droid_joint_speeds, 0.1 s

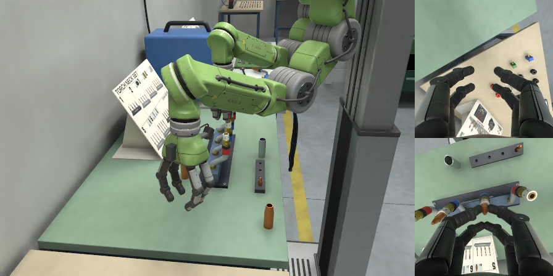R joints -40 -25 52 88 117 152 79, 333 16 185, 0 0 -100, 20 98 0, 5, tips 18 -9 147, 18 13 146, -18 6 145, -18 -5 145. L joints 44 -16 58 71 126 139 52, 371 485 201, 4 7 -100, -86 50 0, 34, tips 18 25 147, 18 -25 146, -18 -25 146, -18 25 146. Torso joints 844. Base. Camera 230 1089 652, 13 -88 -45, -99 -13 -3

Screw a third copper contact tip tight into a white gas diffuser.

[0.01, -0.07, 0.03, 0.06, -0.07, 0.05, 0.88, 1.00, 0.000, 0.000, 0.000, 0.000, 0.000, 0.000, 0.000, 0.000, 0.000, 0.000, 0.000, 0.000, 0.00, 0.00, 0.00, 0.00, 0.00, 0.00, 0.00, 0.73, 0.000, 0.000, 0.000, 0.000, 0.000, 0.000, 0.000, 0.000, 0.000, 0.000, 0.000, 0.000, 0.001, 0.000, 0.000, 0.00]
